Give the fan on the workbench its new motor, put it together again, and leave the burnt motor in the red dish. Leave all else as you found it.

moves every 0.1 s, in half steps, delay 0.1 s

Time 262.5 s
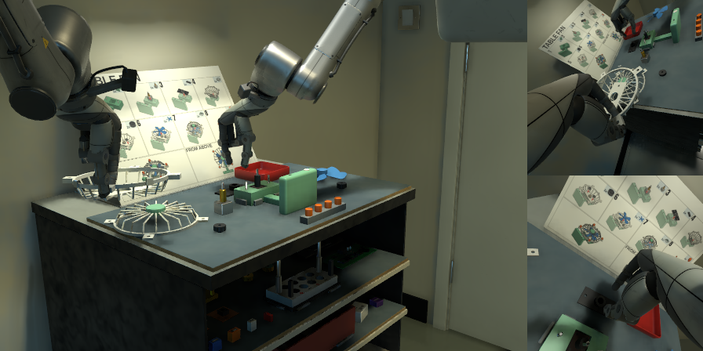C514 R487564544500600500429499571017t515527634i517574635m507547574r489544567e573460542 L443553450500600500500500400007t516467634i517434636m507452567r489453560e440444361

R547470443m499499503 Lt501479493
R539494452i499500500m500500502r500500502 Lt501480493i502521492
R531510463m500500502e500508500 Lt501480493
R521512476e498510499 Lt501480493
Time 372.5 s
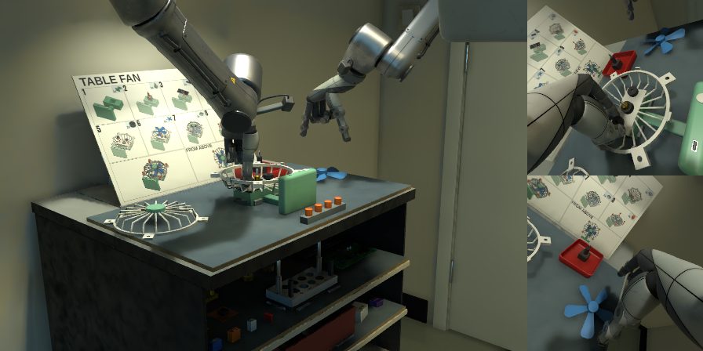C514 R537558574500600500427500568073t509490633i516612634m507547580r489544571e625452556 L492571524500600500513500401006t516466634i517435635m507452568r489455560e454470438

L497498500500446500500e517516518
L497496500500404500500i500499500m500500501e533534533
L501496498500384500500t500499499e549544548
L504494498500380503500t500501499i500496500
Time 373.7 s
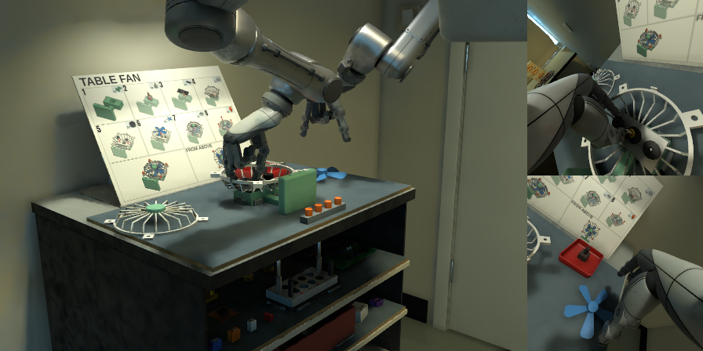C514 R537558574500600500427500568073t509490633i516612634m507547580r489544571e625452556 L492571524500600501595500532014t515471634i517429635m507452571r489456564e480490456

Lm500501504r500500504
Lt500499501i500502500m500500504
Lt500497501i500504500
Lt501496500i500504500
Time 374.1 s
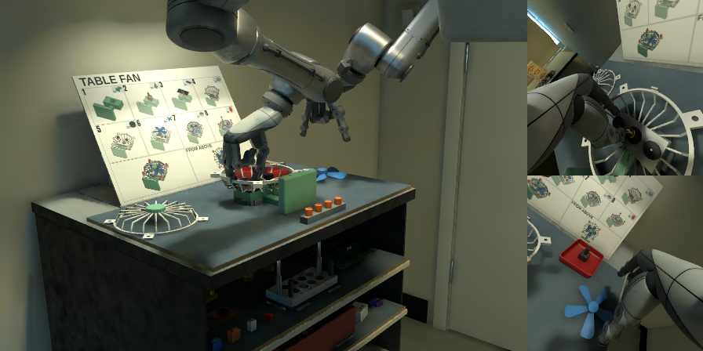C514 R537558574500600500427500568073t509490633i516612634m507547580r489544571e625452556 L492571524500600500594500533014t515471634i517428635m507453579r489457571e481490457

Lt501495500i500504500
L500498497500502500500t501495500i500504500
Lt500501500i500505500
L500498497501520498500t500497499i500503499
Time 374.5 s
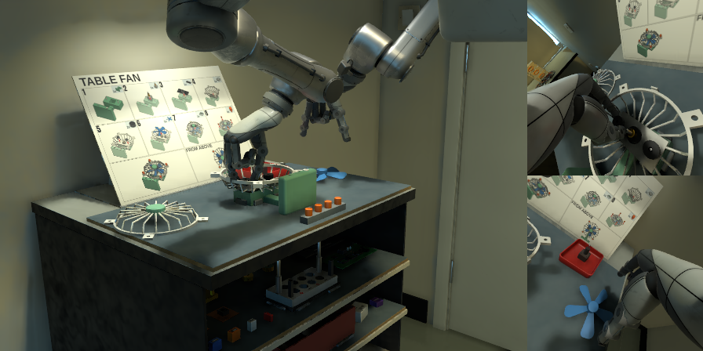C514 R537558574500600500427500568073t509490633i516612634m507547580r489544571e625452556 L492571524500600500595500532008t516467635i517433636m507453581r489457571e481490457

L498500499501564498500t501490497i502509497m500500498r500500498e459474481
L498500499500602500500t502482495i503515495m500500496r500500497
L500498497500616500500t502481494i503517494r500500497e428450459
L500498497501620498500t502480493m500500497r500500497
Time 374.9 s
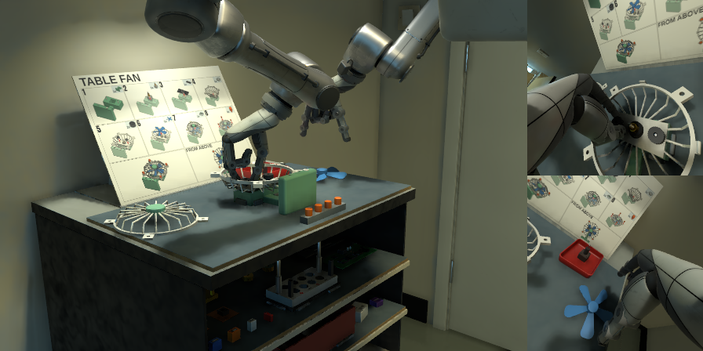C514 R537558574500600500427500568073t509490633i516612634m507547580r489544571e625452556 L492571524500600500600500491006t516467634i517435635m507453579r489457569e473485453

L500498497501620498500t502480494m500500497r500500497e432448447
L500498497501620498500t502481494m500500497r500500497
L500498497500620497500t502481494m500500497r500499497e450452454
L498498496500604497500t502481494m500500497r500499497
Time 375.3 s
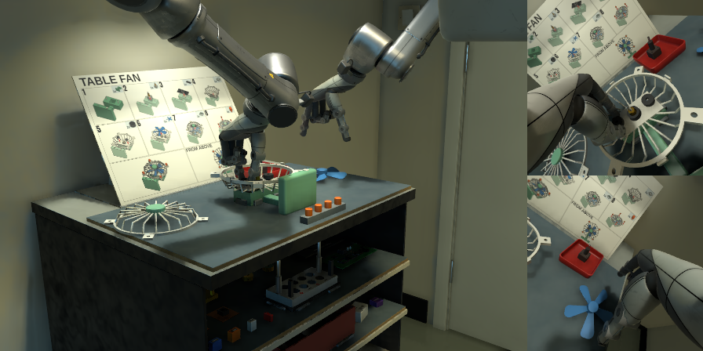C514 R537558574500600500427500568073t509490633i516612634m507547580r489544571e625452556 L492571524499600500557500418006t516466634i517435635m507453575r489457565e459474443

L498498496502558497500t502481494m500500497r500499497
Lt502481494m500500497
Lt502481494m500500497r500499498
Lt502481494m500499497
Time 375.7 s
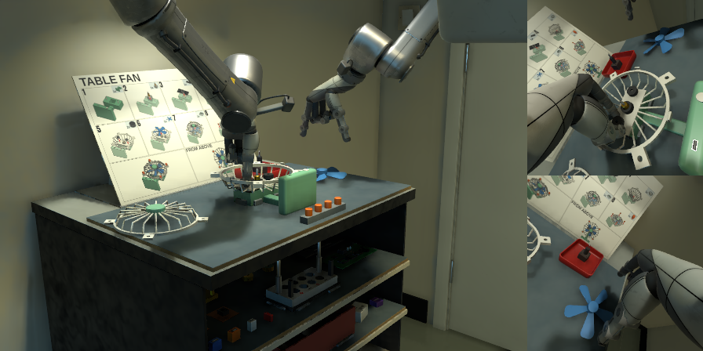C514 R537558574500600500427500568073t509490633i516612634m507547580r489544571e625452556 L492571524500600500512500401006t516466634i517435635m507453571r489455562e454470438

L498498499t502484495i502514495
Lt501493498i501506498m500500501
L498498499500496500500t500501500i500499500r500501501
L498498499500460500500e513508515
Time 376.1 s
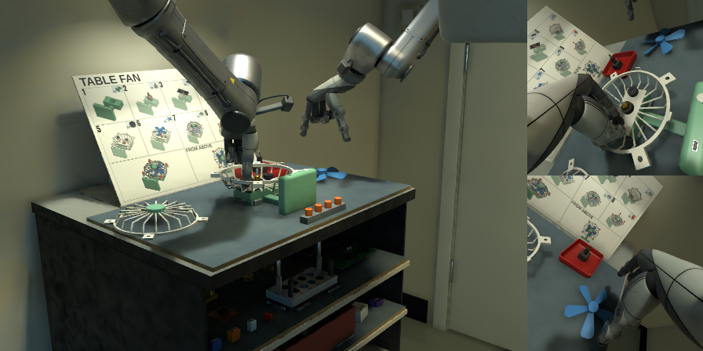C514 R537558574500600500427500568073t509490633i516612634m507547580r489544571e625452556 L492571524500600500513500401007t516466634i517435635m507452568r489455561e454470438

L498498499500412500500i500499500
L500496497500386500500t500500499i500499500e544542544
L502494497499380502500t500500499i500498500
L503492500499380502500t500502499i500497500e569548561
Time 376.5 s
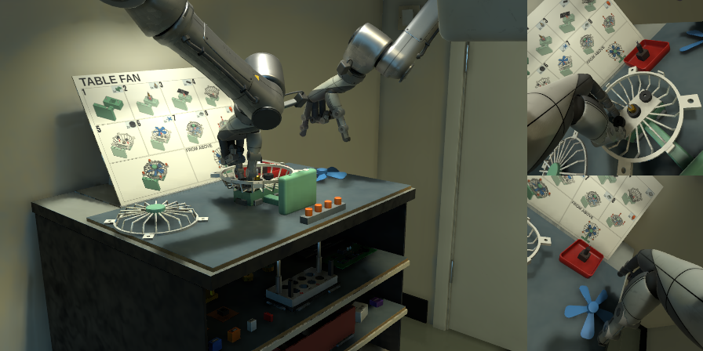C514 R536558574500600500427500568073t509490633i516612634m507547580r489544571e625452556 L491571524502600501561499421011t515470634i517433635m507452570r489456562e458475442

L502496497498380503500t500501500e578550560
L502500497498380503500
L505504494498382503500e589552551
L505502494498418503500i499499500m500501504r500501504
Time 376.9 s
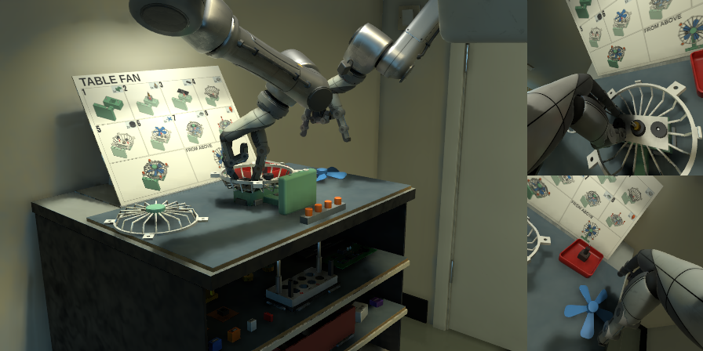C514 R537558574500600500427500568073t509490633i516612634m507547580r489544571e625452556 L491570524502600501600498497014t515471634i517430635m507452570r489456562e473486452

L504500495498466503500m500500506r500501506
Li499499500m500500507r500501506
Lm499500505r500500505
hold
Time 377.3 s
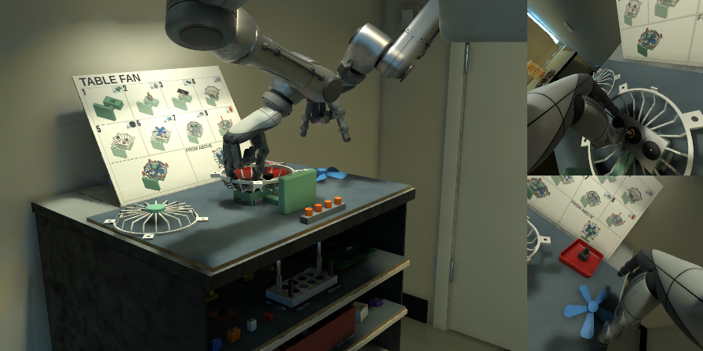C514 R537558574500600500427500568073t509490633i516612634m507547580r489544571e625452556 L492571524500600500594500533014t515471634i517429635m507453575r489457566e480490457

Lt500499500i500501500m500500503r500500503
Lt501495500i500504500m500500502
hold
Li500505500
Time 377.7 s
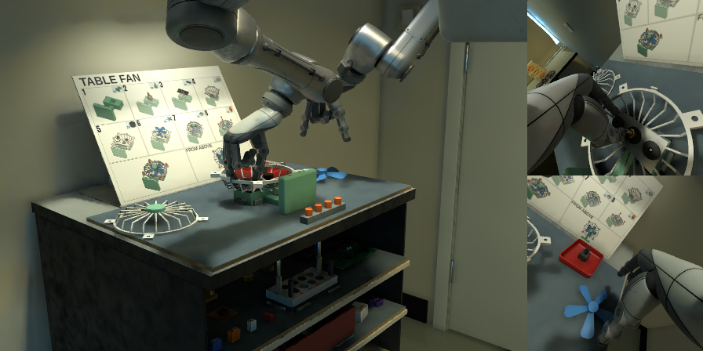C514 R537558574500600500427500568073t509490633i516612634m507547580r489544571e625452556 L492571524500600500594500533012t515470634i516430635m507453580r489457571e481490457

L500498497500502500500t500501500i501505500
Li500503500
L500498497500506500500t501493498i501506498r500500499
L500498497500544500500t501486496i502512495m500500497r500500497
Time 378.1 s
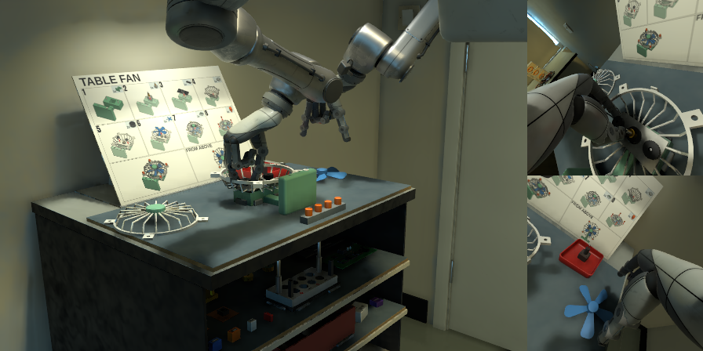C514 R537558574500600500427500568073t509490633i516612634m507547580r489544571e625452556 L492571524500600500595500532009t515469634i517434636m507453580r489457571e481489457

L498498499501590498500t501483495i502515494e442466470
L500496497501614498500t501484495i502515494m500500496r500500497
L500496497501620498500t502482495i503516495m500500497r500500497e425448453
L500498497501620498500t502482495m500500497r500500497e431446452
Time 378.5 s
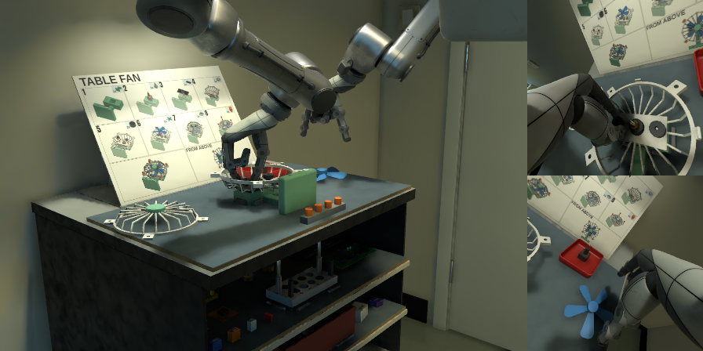C514 R537558574500600500427500568073t509490633i516612634m507547580r489544571e625452556 L492571524500600500599500489006t516467634i517435635m507453577r489457569e470484451

L500498497501620498500t501482495m500500497r500500497
L500498497501622498500t501482494m500500497r500499497e445452450
L500498497501616498500t502482494i502515494m500500497r500499497
L498496496502576497500t502482494m500500497r500499497
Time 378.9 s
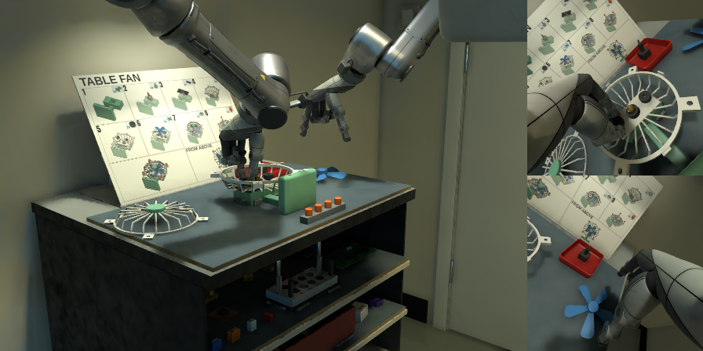C514 R537558574500600500427500568073t509490633i516612634m507547580r489544571e625452556 L492571524499600499545500411006t516467634i518436635m507453573r489456564e457472442

L498496496501530496500t502482494m500500497
Lt501483495m500499497r500499498
L498498499501500498500t501483495
Lt501483495r499498499
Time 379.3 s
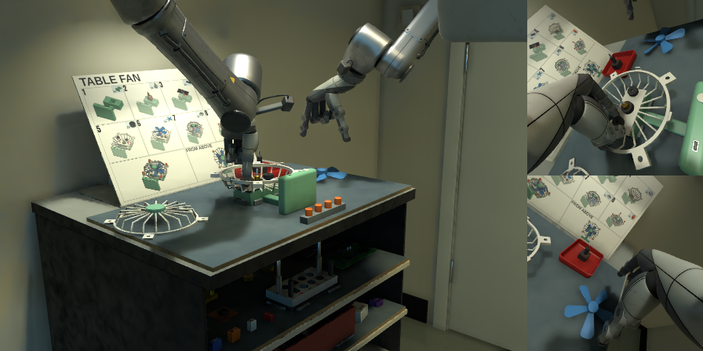C514 R537558574500600500427500568073t509490633i516612634m507547580r489544571e625452556 L492571524500600500513500401006t516466634i517435635m507452569r489455561e454469438

Lt501483494
Lt501483495i502515495
Lt501492498i501507498
Lt500501500i501500500r501501500
L498498499500468500500i500499500e510508513
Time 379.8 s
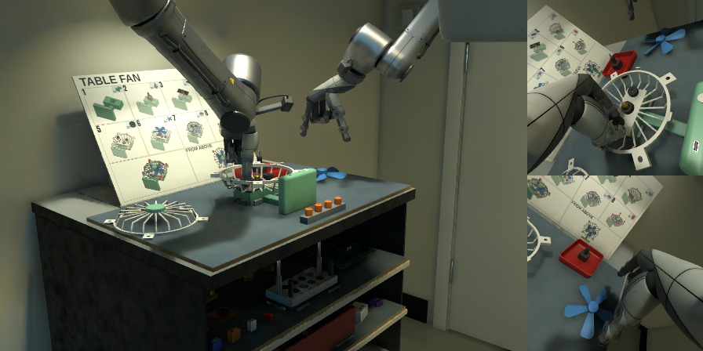C514 R537558574500600500427500568073t509490633i516612634m507547580r489544571e625452556 L492571524500600500513500401007t516466634i517435635m507452568r488453560e454470438

L498498499500422500500
L500496497500390500500t500500499i499499500e541540542
L502492497499380502500i500498500
L504492498499380504500t500501500i500497500e569548561
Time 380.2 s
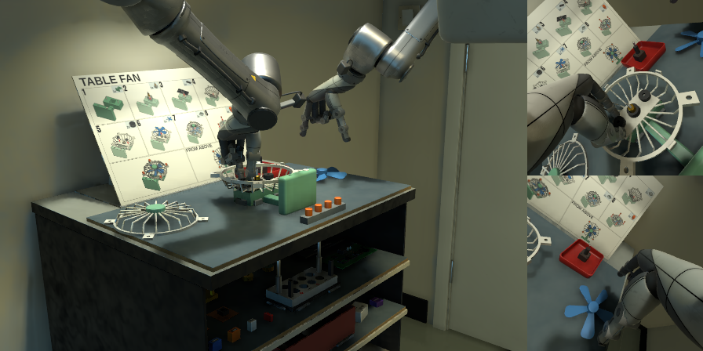C514 R536558574500600500427500568073t509490633i516612634m507547580r489544571e625452556 L491571524502600500557499418011t515470634i517434635m507452568r489454560e458474442

L504496495498380503500e576550559
L502500497498380503500
L504504495498380503500e589554551
L505504494498410503500t500499500i500499500m500501503r500501504
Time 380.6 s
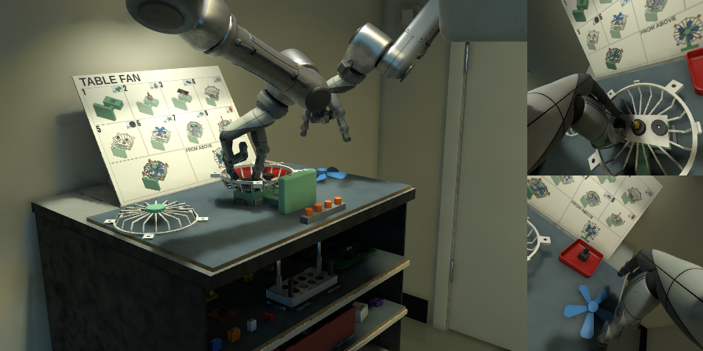C514 R537558574500600500427500568073t509490633i516612634m507547580r489544571e625452556 L491570524501600501600499492014t515471634i517431635m507452568r489454560e472485452

L505500494498458503500i499498500m500500505r500501506
L501498496499490502500m500503506r500501507
Lm500500507r500501506
Lr500501505
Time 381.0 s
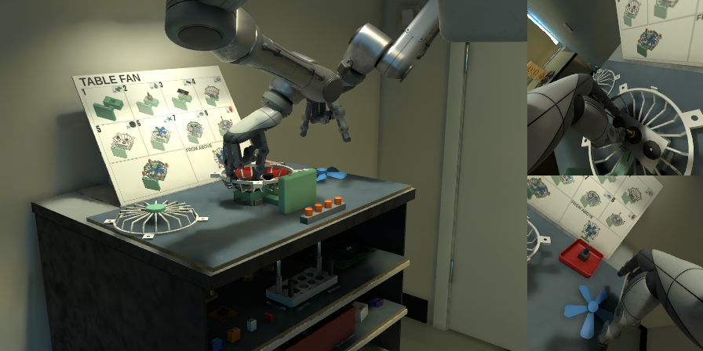C514 R537558574500600500427500568073t509490633i516612634m507547580r489544571e625452556 L492571524500600500595500532013t515470634i516429635m507453573r490456566e480490456

Lm500499505
Lt500496500i500504500
Lt501495500
Li501504500
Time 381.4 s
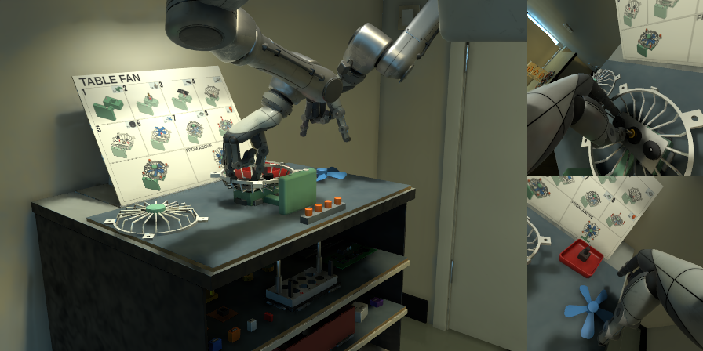C514 R537558574500600500427500568073t509490633i516612634m507547580r489544571e625452556 L492571524500600500595500532012t515469634i516429635m507453579r490457571e480490457

Lt500501500i501505500
hold
L498498496500504500500t501497499i500502499
L500498497500536500500t501488497i500507497m500500498r500500499
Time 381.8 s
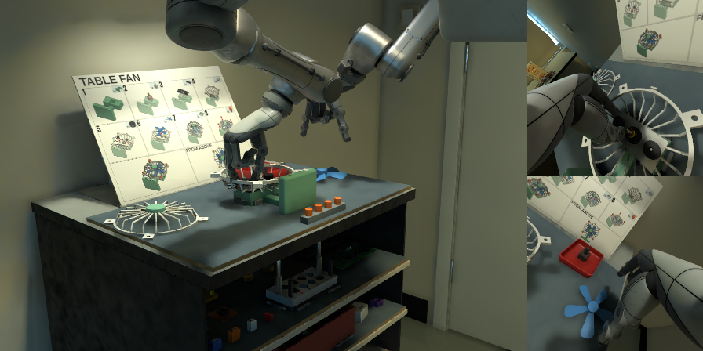C514 R537558574500600500427500568073t509490633i516612634m507547580r489544571e625452556 L491571524500600500595500532009t515469634i517433636m507453580r490457571e480490457

L498498499500582500500t502483496i502511496m500500496r500500497e448468475
L500498497502612501500t502484495i502512496
L498498496501620498500t501483495i502513496m500500497r500500497e426448455
L498498496501620498500t502481494i502515495m500500497r500500497
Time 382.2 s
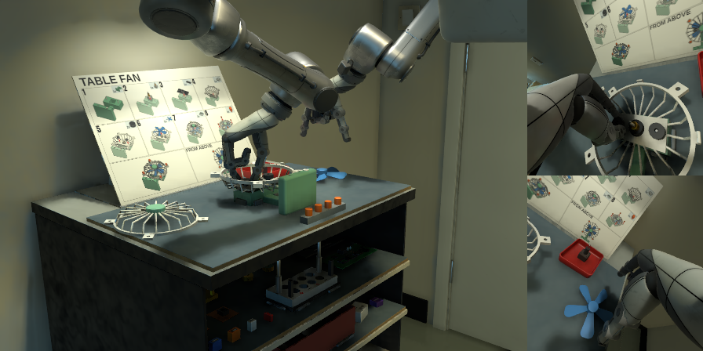C514 R537558574500600500427500568073t509490633i516612634m507547580r489544571e625452556 L492571524499600500598501482006t516466634i517435635m507453576r490456568e471484452

L498498496501620498500t502481494m500500497r500500497e436450448
L498498499500620497500t502481494m500500497r500500497
L498498496500618497500t502482494m500500497r500499497e456456459
L496498495502586497500t502482494m500500497r500499497
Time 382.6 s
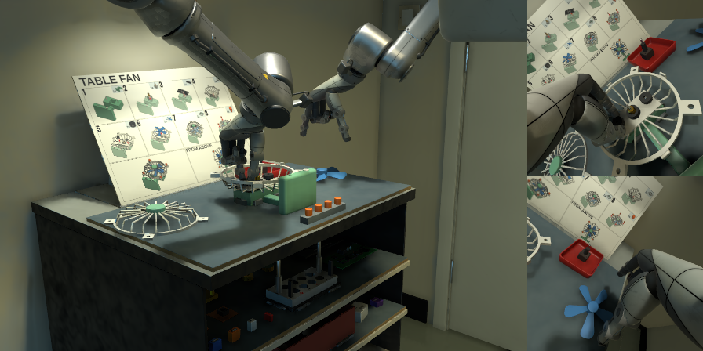C514 R537558574500600500427500568073t509490633i516612634m507547580r489544571e625452556 L492571524499600499549500413006t516466634i517435635m507453573r490456565e458473442

L496498495502538497500t502481494m500500497
L497498498t502482494m500499497r500499498
Lt502482494
Lt502482494r499499499
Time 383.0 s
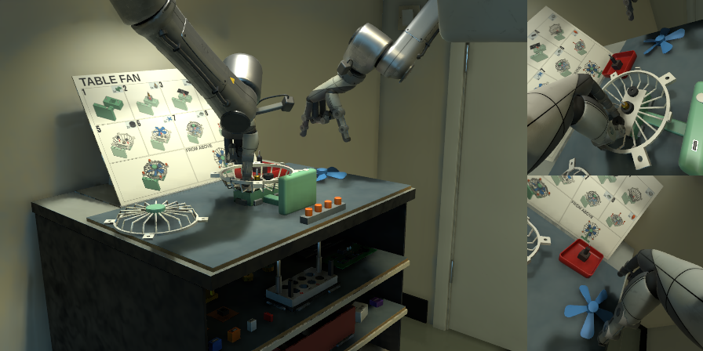C514 R537558574500600500427500568073t509490633i516612634m507547580r489544571e625452556 L492571524500600500513500401006t516466634i517435635m507452569r490455562e454469438

L497498498500500500500t501489497i502509497r500499500
Lt500498500i500502500m500500501r500500501
L497498498500482500500t500501500i500499500
L496498499500436500500r500501500e520524520
